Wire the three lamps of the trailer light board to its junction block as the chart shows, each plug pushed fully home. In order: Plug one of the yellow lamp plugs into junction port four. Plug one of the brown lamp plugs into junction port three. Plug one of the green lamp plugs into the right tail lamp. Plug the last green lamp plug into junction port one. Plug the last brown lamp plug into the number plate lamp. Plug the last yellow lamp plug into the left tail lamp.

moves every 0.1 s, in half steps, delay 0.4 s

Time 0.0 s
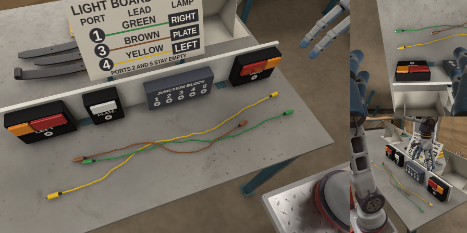C559 R600594360500600500406500467126t518426647i518574647m482574647r482426647e631519272

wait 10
B500503500
B500512500
B500525500
B500538500
B500549500
B500557500
B500563500
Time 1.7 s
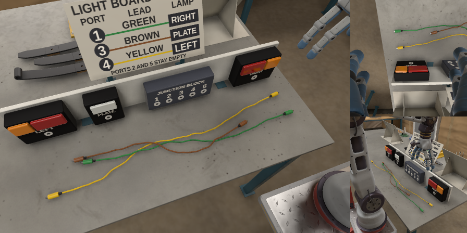C559 R596594359500600500406500467126t518426647i518574647m482574647r482426647e627519271

B500567501
B500568501
B500567500
B500563500
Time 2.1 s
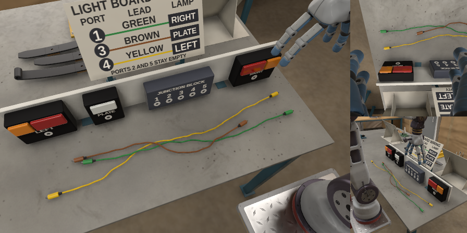C559 R575594352500600500406500467126t518426647i518574647m482574647r482426647e606519263

B500557500
B500548500
B500537500
B500525500
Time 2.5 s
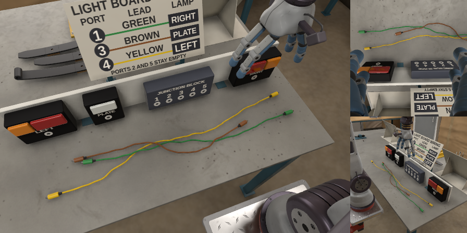C559 R548594342500600500406500467126t518426647i518574647m482574647r482426647e580519254

B500513500
hold
hold
hold
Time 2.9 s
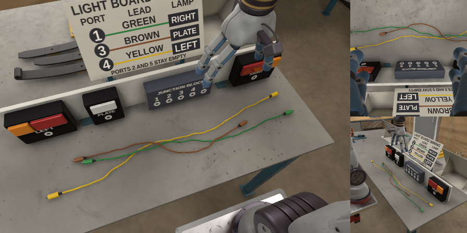C559 R533594337500600500406500467126t518426647i518574647m482574647r482426647e564519249

hold
hold
R511512505t500502500i500498500m500498500r500502500
R525528510500502500500t500506500i500494500m500494500r500506500
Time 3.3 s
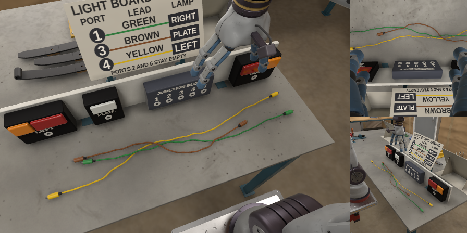C559 R532594337500600500406500467126t518426647i518574647m482574647r482426647e564519248

R539544517500510500500t500509500i500491500m500491500r500509500
R548554518500518500500t500510500i500490500m500490500r500510500
R558566522500526500500t500509500i500490500m500490500r500510500
R562574522501532498500t500507500i500490500m500490500r500510500
R567578526501536498500t500506500i500489500m500489500r500511500
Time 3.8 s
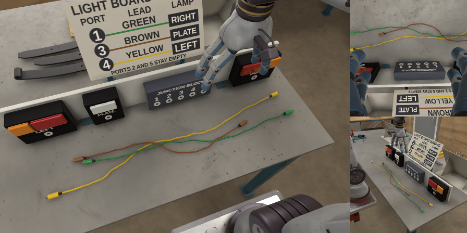C559 R538600339500600500404500471116t518434647i518566647m482566647r482434647e563519249

R569578527501540498500t500505500i500489500m500489500r500511500
R569578530503544499500t500506500i500489500m500489500r500511500
R568580531503548499500t500507499i500489495m500489495r500511495
R568582531501550498500t500508500i500489491m500489491r500511491
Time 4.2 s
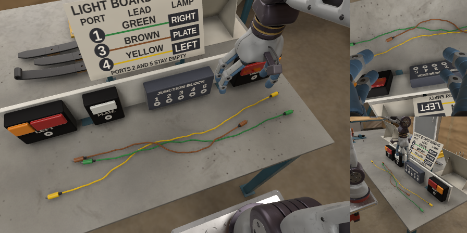C559 R549614343500600500400500490096t518443647i518555647m482555647r482445647e560519255

R567582533501550498500t500508499i500489487m500489487r500511487
R565582536501550498500t500509495i500490488m500490488r500510488
R566580542501550498500t500509492i500490492m500490492r500510492
R564582545501550498500t500509489i500490496m500490496r500510496
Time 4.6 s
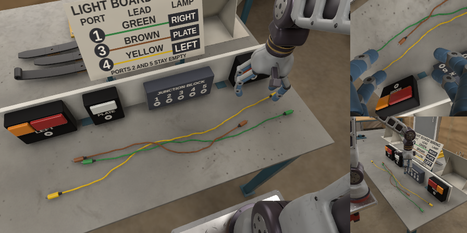C559 R563630349499600500403499523073t518451646i518540643m482540643r482460643e561519268

R561582549501548498500t500509489i500491499m500491499r500509499
R558582554501546498500t500510492i500495500m500495500r500505500
R557580555501544498500t500508496i500495500m500495500r500505500
R553578557501540498500t500507499i500496500m500496500r500504500
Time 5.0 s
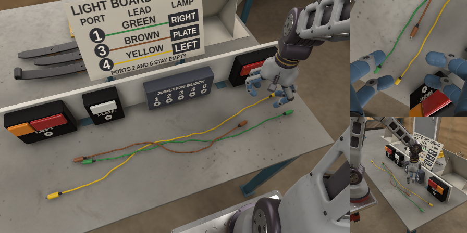C559 R577647357500600500417500556049t518463639i518528631m482528631r482472631e565523286

R549574557502536497500t500506500
R540566556502530497500t500506500
R531558550503524499500t500502499i500498499m500498499r500502499
R521548541502514501500t500505497i500492496m500492496r500508496
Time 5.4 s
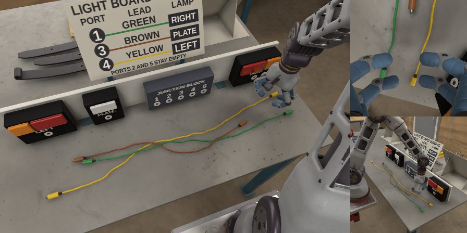C559 R590666370501600500441500581029t518475631i518520631m482520631r482480631e572531306

R513536528500508500500t500502500i500501500m500501500r500499500
R505520513t500502500i500498500m500498500r500502500
Rt500500501i500504502m500504502r500496502
hold
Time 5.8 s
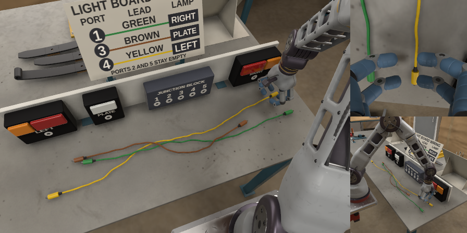C559 R595676379501600500453500588022t518479630i518517630m482517630r482483630e578541320

hold
R501510506
R502520508501502498500
R502526508
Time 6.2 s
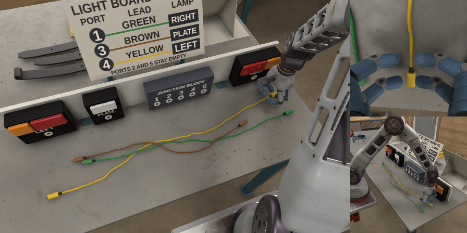C559 R596679380501600500454500589021t518481630i518518630m482518630r482482630e579543322

R501522503
R500520500
R500512500
R500508500
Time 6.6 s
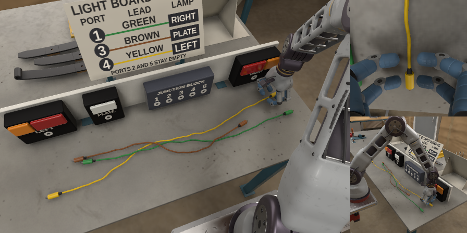C559 R596682382502600501455500589022t518481630i518519630m482519630r482481630e579545325

hold
hold
Rt500505500i500497500m500497500r500503500
Rt500506500i500496500m500495500r500505500
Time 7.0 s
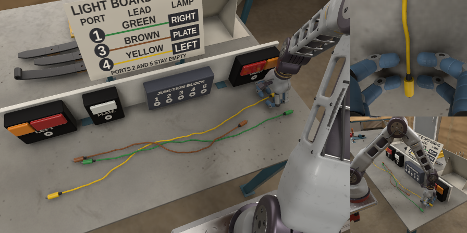C559 R596685382502600501455500589022t518481630i518519630m482519630r482481630e580547326

hold
Rt500503501i500496501m500495500r500505500
Rt500502501i500496501m500495500r500505500
Rt500502501i500496501m500501500r500499500
Rt500503500i500495500m500501499r500499499
Rt500504500i500495500
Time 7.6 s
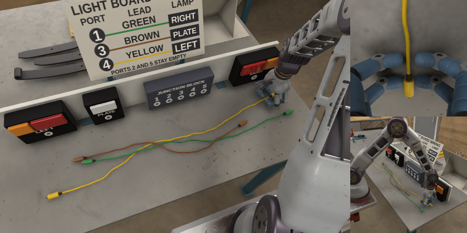C559 R596685382502600501455500589012t518487630i518515630m482515630r482485631e580547326

Ri500495500
Rt500503500i500495500
Rt500504500i500495500
Ri500495500
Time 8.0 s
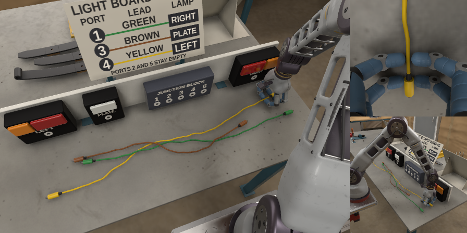C559 R596685382502600501455500589003t518490630i518510630m482515630r482485630e580547326

Rt500502498i500495497m500496498r500504498
Rt500508494i500486491m500487493r500513493
Rt500513489i500478483m500479487r500521487
Rt500515489i500477482m500478486r500522486
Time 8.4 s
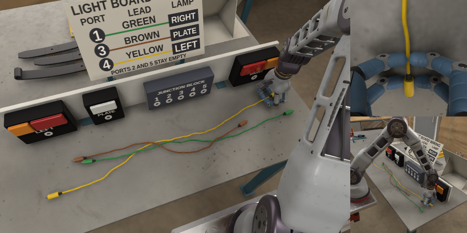C559 R596684382502600501455500589001t518492631i518508631m482515630r482485630e580546326

Ri500477483
Rm500480487
hold
hold
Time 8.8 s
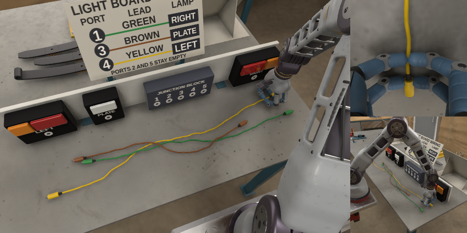C559 R596685382502600501455500589000t518492630i518507630m482512628r482488629e580547326

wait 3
R490482493500496500500
R476464486500490500500
R447454474502476501500
R421456466500460500500
R399460461500444500500
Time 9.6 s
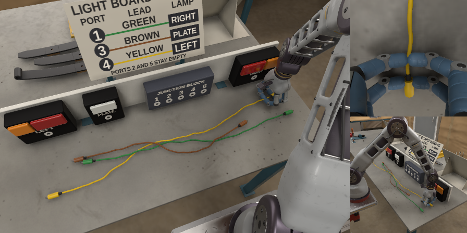C559 R595683381502600501454500589000t518492630i518507630m482512628r482488629e579546326

R389470461500436500500
R390478462499432502500
R394484465499430502500
R396490468499430502500
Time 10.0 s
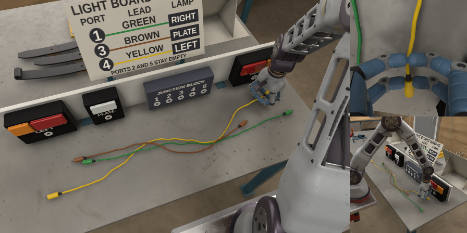C559 R578674374502600502429500570000t518492630i518507630m482512628r482488629e570537317

R396494471499430502500
R395498470499430502500
R392502471499432502500
R393510473500438500500
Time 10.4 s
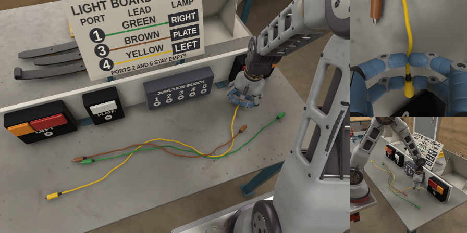C559 R559671368501600502406500533000t518492630i518507630m482512628r482488629e559533310

R401516479500448500500
R423518492499466502500
R449518507499482502500
R476512510499492502500
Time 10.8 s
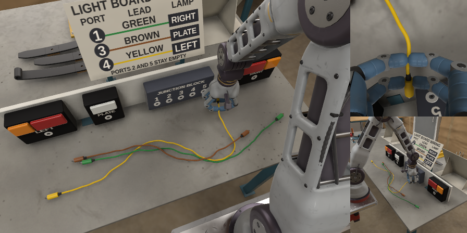C559 R537672362500600502401500486000t518492630i518507630m482512628r482488629e549532307

hold
hold
hold
hold
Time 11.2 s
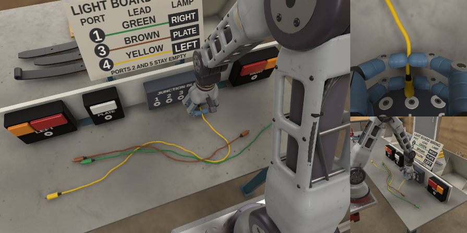C559 R525675362500600501405500469000t518492630i518507630m482512628r482488629e542534310

hold
hold
R502500501
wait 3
R498502503
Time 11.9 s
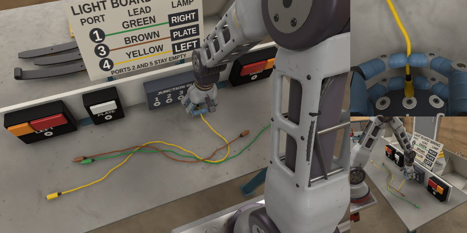C559 R525675362499600501405500469000t518492630i518507630m482512628r482488629e543534310

R497502508
R497502512
R495500514
R493500517
R492498519
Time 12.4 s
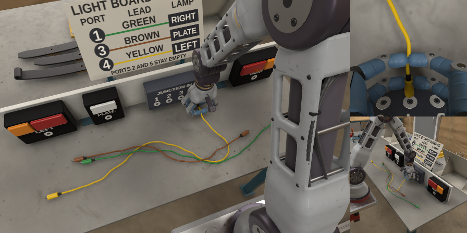C559 R525675363499600501405500469000t518492630i518507630m482512628r482488629e542535311

R494500520
R494500520
R494500520
R493498517
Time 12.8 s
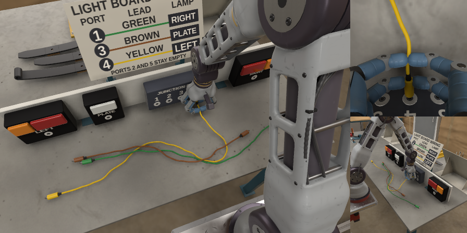C559 R524675365499600501405500469000t518492630i518507630m482512628r482488629e542536313

hold
hold
R498500506
R502500501
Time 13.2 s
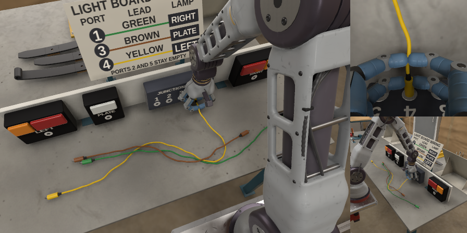C559 R524675367499600501405500469000t518492630i518507630m482512628r482488629e541537314

R501500498
R501500498
hold
R501500498
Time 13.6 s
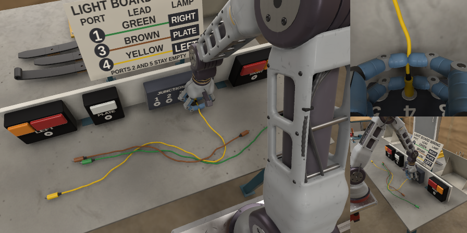C559 R524675367499600501405500469000t518492630i518507630m482512628r482488629e542536313

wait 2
Rt500512491i500480486m500482489r500519489
R500500500t500503496i500492493m500491495r500509495
Rt500493500i500507500m500503501r500498501
Rt500489501i500512501m500507502r500493502
Rt500489502i500514502m500508502r500493502
Ri500509501m500507502r500493502
Rt500498500i500503500m500502500r500498500
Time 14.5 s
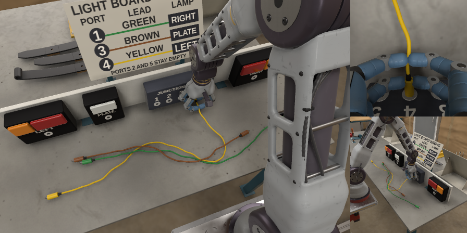C559 R524675367499600501405500469000t518491629i518507630m482512629r482487629e542536313

R500496500t500501500
R506480492500506500500m500499500
R513464480500514500500
R533460462501534498500
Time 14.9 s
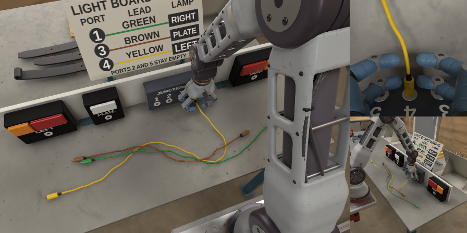C559 R524675367499600501405500469024t518480631i518520631m482520631r482480631e542536313

R551468450500552500500
R561482445500564500500
R565498447500568500500
R566510453500570500500
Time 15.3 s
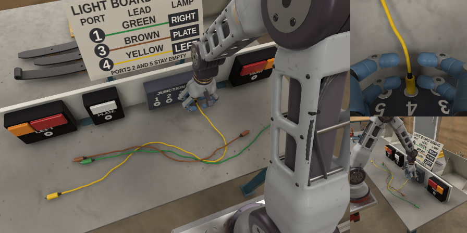C559 R526670364499600501403500476022t518481631i518519631m482519631r482480630e544532307

R567514458500572500500
R567518458498572499500
R566522455498570499500
R566528455499566497500
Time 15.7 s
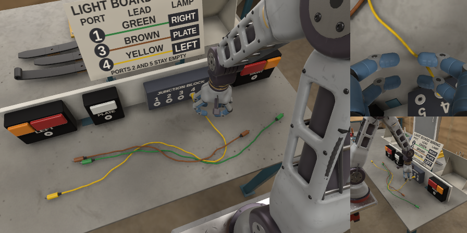C559 R538668353500600502402499521022t518481631i518519631m482519631r482480630e551527299

R562530455501558498500
R547532462500542500500
R532528471500526500500
R514518486498514499500
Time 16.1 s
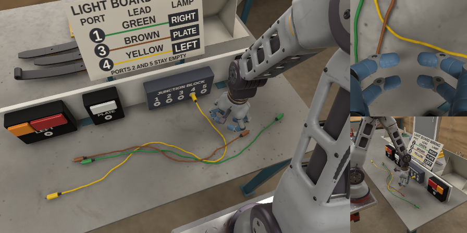C559 R552672345501600501425500566022t518481631i518519631m482519631r482480630e557527298

R504506493
hold
hold
R498508503500498500500
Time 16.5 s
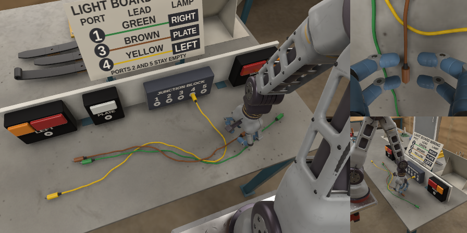C559 R561678337501600501445500584022t518481631i518519631m482519631r482480630e560528300

R498518503
R498524503
R499524502
R499520502
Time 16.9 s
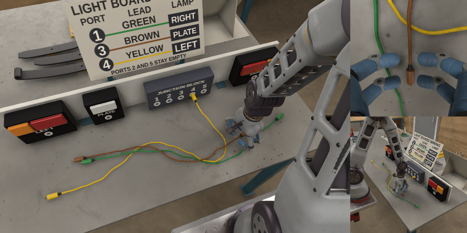C559 R561678337502600501446500584022t518481631i518519631m482519631r482480630e560528301

R499516502
hold
hold
hold
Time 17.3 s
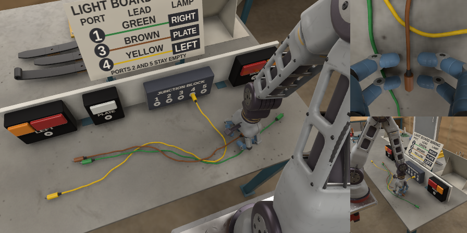C559 R560684338501600501446500584022t518481631i518519631m482519631r482480630e560531307

hold
Rt500501500i500499500m500498500r500501500
Rt500504500i500495500m500495500r500505500
Rm500495500
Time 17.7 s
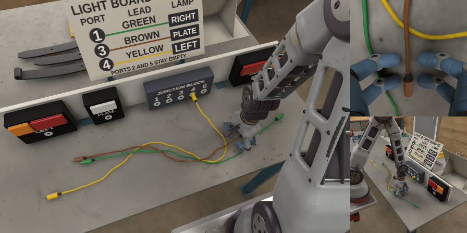C559 R560684338501600501446500584022t518481631i518519630m482519631r482481630e560532308

Rt500504500i500495500m500495500r500505500
Rt500503500i500495500m500495500r500505500
Rt500503500i500495500m500495500r500505500
Rt500503500i500495500m500500499r500499500
Rt500503500i500495500r500499499
Rt500504500i500495500
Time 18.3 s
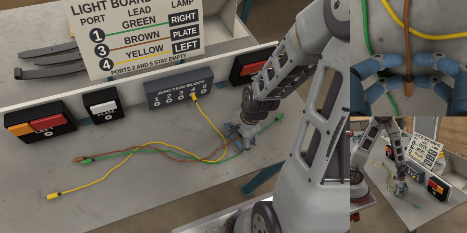C559 R560684338501600501446500584012t518486631i518514630m482514631r482485631e560532308

Rt500504500i500495500
Rt500504500i500495500
Rt500504500i500494500
R500502500t500502498i500495497m500496498r500504498
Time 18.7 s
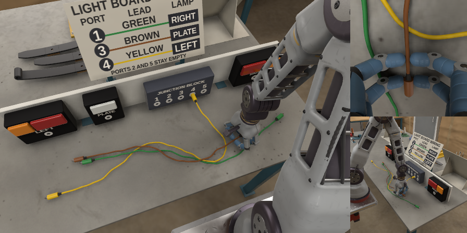C559 R560684338501600501446500584003t518489631i518509631m482514631r482485631e560532308

Rt500509493i500486490m500487493r500514493
Rt500514489i500479483m500479487r500521487
Rt500516488i500477481m500478485r500523485
Ri500477483
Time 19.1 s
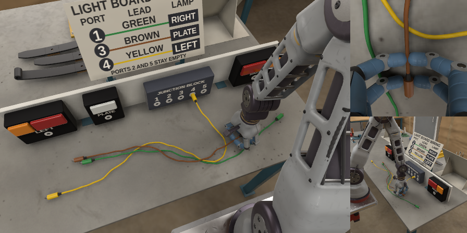C559 R560684338501600501446500584000t518491632i518507632m482514630r482485631e560532308

Rm500479486
Rm500479487
R496492502501496498500
R487474505498490499500
